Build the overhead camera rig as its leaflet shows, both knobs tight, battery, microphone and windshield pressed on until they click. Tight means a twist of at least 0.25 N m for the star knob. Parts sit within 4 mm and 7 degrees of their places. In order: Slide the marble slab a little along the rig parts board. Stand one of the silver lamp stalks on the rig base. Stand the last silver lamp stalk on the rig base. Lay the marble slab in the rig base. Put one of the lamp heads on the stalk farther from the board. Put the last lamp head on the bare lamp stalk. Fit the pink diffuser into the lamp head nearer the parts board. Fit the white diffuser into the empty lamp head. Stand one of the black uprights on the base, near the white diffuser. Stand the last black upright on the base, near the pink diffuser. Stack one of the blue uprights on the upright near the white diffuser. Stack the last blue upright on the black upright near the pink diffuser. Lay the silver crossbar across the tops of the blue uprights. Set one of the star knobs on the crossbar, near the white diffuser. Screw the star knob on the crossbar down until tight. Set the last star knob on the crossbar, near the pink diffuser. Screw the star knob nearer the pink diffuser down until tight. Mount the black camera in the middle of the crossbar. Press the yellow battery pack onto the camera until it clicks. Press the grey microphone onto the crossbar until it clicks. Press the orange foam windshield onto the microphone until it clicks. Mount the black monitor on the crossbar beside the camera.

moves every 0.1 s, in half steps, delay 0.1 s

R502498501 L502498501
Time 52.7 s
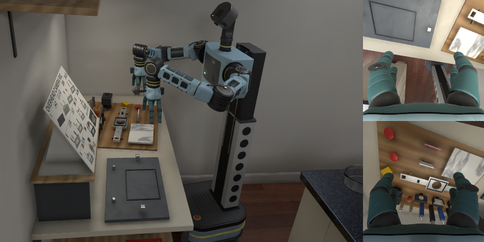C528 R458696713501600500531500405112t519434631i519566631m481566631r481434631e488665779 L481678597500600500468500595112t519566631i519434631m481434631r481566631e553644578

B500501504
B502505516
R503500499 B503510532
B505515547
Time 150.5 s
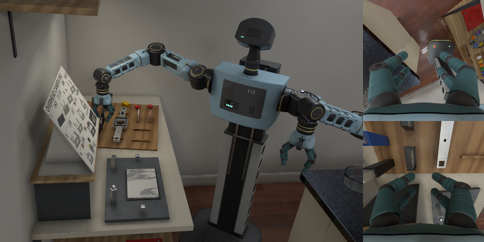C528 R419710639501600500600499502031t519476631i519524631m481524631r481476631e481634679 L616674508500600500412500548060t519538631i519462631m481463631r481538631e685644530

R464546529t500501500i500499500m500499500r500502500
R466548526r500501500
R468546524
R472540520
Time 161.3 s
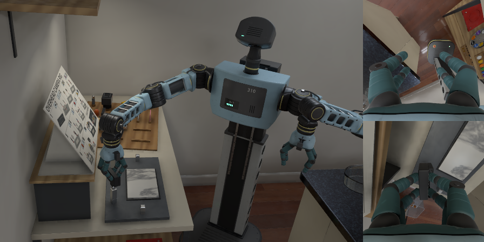C528 R449709522501600500583499556011t519487630i519514630m481514630r481487630e483653591 L617674508500600500412500548060t519538631i519462631m481463631r481538631e686643531

hold
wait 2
R502500504
R502504504
R502506504
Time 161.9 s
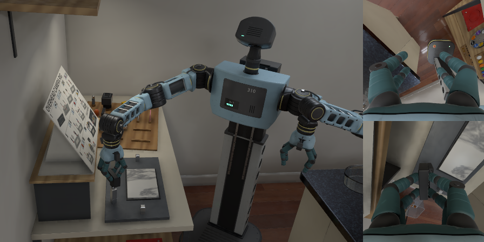C528 R449709522501600500583499556011t519487630i519514630m481514630r481487630e483653591 L617674508500600500412500548060t519538631i519462631m481463631r481538631e686643531

R502506504
R502506504
R502506504
R502508504
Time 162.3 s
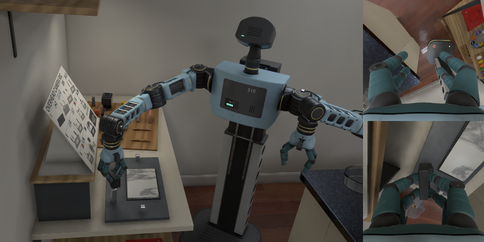C528 R449710522501600500583499556011t519487630i519514630m481514630r481487630e483654591 L617674508500600500412500548060t519538631i519462631m481463631r481538631e686643531

R502510504
R501512506
R501512506
Rt500519491m500465476
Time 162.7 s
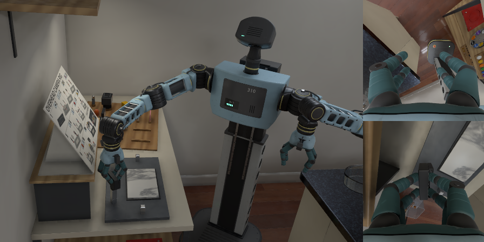C528 R449712522501600500583499556011t519487630i519514630m481514630r481487630e484655590 L617674508500600500412500548060t519538631i519462631m481463631r481538631e686643531

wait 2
Rt500510496i500481491m500481491r500519491
Rt500501500i500501500m500501500r500501500
Rt500498500i500502500m500502500r500498500
R501502503t500496500i500504500m500504500r500496500
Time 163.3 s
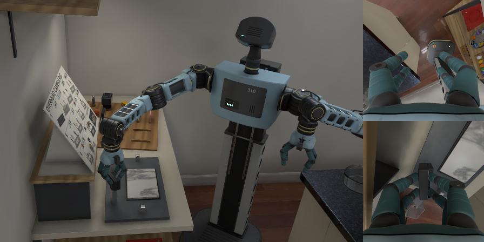C528 R449713522501600500583499556012t519486630i519514630m481514630r481486631e484655591 L617674508500600500412500548060t519538631i519462631m481463631r481538631e686643531

R501502503498502499500t500496500i500503500m500503500r500496500
hold
R502498504t500498500i500502500m500502500r500497500
hold
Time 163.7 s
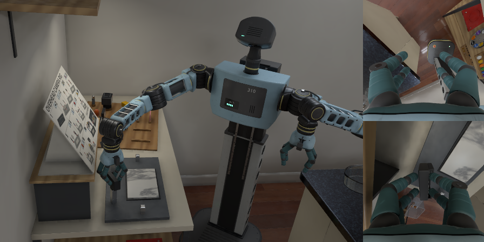C528 R449714522502600500583499556020t519482630i519518630m481518630r481482631e484655590 L617674508500600500412500548060t519538631i519462631m481463631r481538631e686643531

Rt500499500
hold
hold
R502496504497500505500t500499500i500501500m500501500r500499500
R504490505495500508500
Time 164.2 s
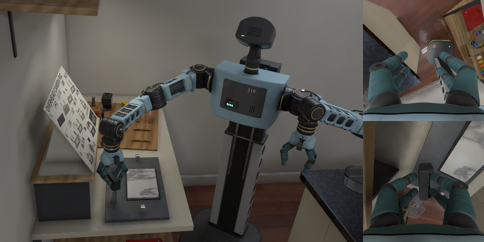C528 R449714522502600500583499555023t519481630i519520630m481520630r481480631e483655591 L617674508500600500412500548060t519538631i519462631m481463631r481538631e686643531

R504486505492500512500
R505482508492500512500
R503476507m500501500
R503470507t500499501i500501501m500501501
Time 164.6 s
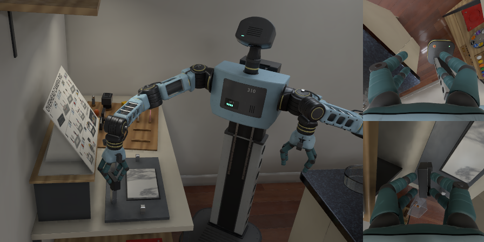C528 R449711522495600496583507555025t519480630i519520630m481520630r481479631e479657596 L617674508500600500412500548060t519538631i519462631m481463631r481538631e686643531

R503468509
R508470517
R516478534r500499500
R524484554
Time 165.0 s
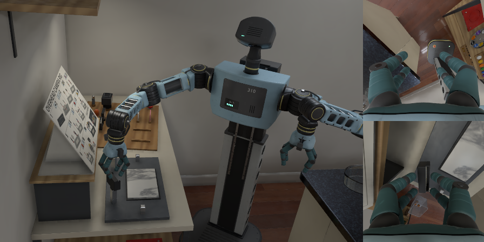C528 R450706524494600495583508555027t519479631i519521631m481521631r481479631e477656599 L617674508500600500412500548060t519538631i519462631m481463631r481538631e686643531

R533488574500500500500
R539490587
R541490598
R541490606
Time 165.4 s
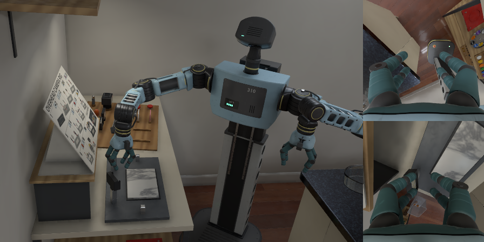C528 R455704536493600494583509555027t519479631i519521631m481521631r481478631e471657612 L617674508500600500412500548060t519538631i519462631m481463631r481538631e686643531

R535490611
R528492614502502497500
R514494617502508497500
R503496616503514495500
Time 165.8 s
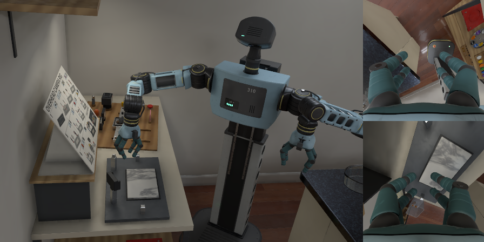C528 R460703554493600494583509554027t519479631i519521631m481521631r481478631e466657631 L617674508500600500412500548060t519538631i519462631m481463631r481538631e686643531

R489500615503518495500
R481502614503518495500t500499500i500501500m500501500
R476504613503518495500
R473504614502518494500
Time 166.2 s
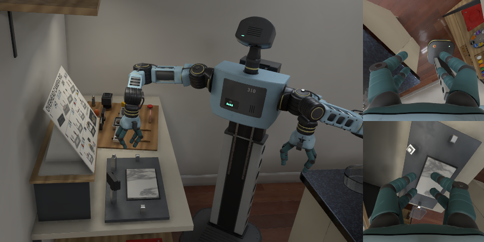C528 R458703573494600495588508546027t519478631i519522631m481522631r481478631e467651650 L617674508500600500412500548060t519538631i519462631m481463631r481538631e686643531

R473506614501520496500
R472506616502520497500e541448587
R473506614502520497500
R473506614502518497500
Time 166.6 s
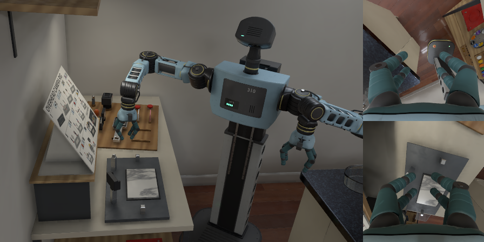C528 R453704592496600496593505536028t519478631i519522631m481522631r481478631e472641667 L617674509500600500412500548060t519538631i519462631m481463631r481538631e686643531

R473504611502518497500
R474506612502518497500r500499500
R473504611502520497500e551462550
R473504611502520497500
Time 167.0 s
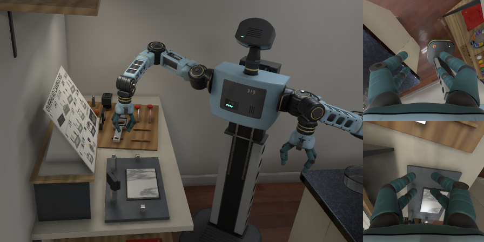C528 R448705611497600497597503526028t519478631i519522631m481522631r481478631e481633678 L617674508500600500412500548060t519538631i519462631m481463631r481538631e685644531

R473504611501520498500
R473506611502518497500m500501500
R471506610503518499500
R467510610504520498500
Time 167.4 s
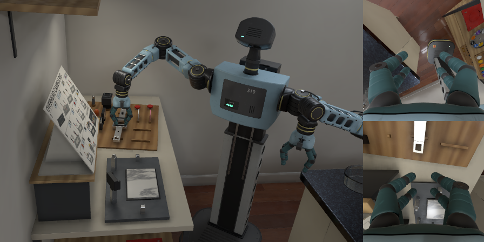C528 R443706629499600498599501515028t519478631i519522631m481523631r481477631e489627686 L617674509500600500412500548060t519538631i519462631m481463631r481538631e686644531

R461512608504520498500e522498517
R454514606502520497500
R449518600
R442522596
